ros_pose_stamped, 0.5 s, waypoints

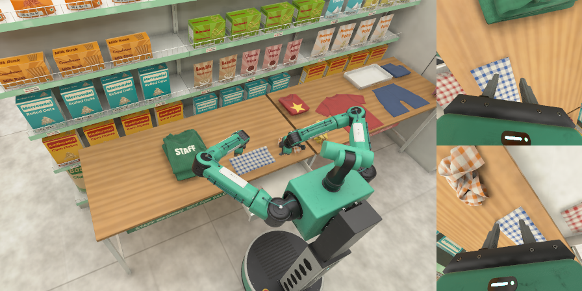R 538 -160 920, 34 -1 -94, -82 49 -30, 44. L 639 130 943, 28 -4 -96, 86 -42 27, 47. Base. Camera -292 762 2359, 56 -30 -77, -43 -90 4
right_pose: {position: {x: 0.5384, y: -0.1599, z: 0.9202}, orientation: {x: -0.497, y: 0.850, z: -0.090, w: 0.148}}
right_gripper: {position: 0.0439}
left_pose: {position: {x: 0.6393, y: 0.1296, z: 0.9430}, orientation: {x: 0.837, y: 0.528, z: 0.109, w: 0.095}}
left_gripper: {position: 0.0469}
base: {forward: 0.0000, left: 0.0000, turn_left: 0.000}

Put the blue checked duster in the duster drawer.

right_pose: {position: {x: 0.5386, y: -0.1542, z: 0.9191}, orientation: {x: -0.323, y: 0.937, z: -0.036, w: 0.123}}
right_gripper: {position: 0.0469}
left_pose: {position: {x: 0.6698, y: 0.0788, z: 0.9482}, orientation: {x: 0.918, y: 0.387, z: 0.067, w: 0.045}}
left_gripper: {position: 0.0439}
base: {forward: 0.0001, left: 0.0000, turn_left: 0.000}
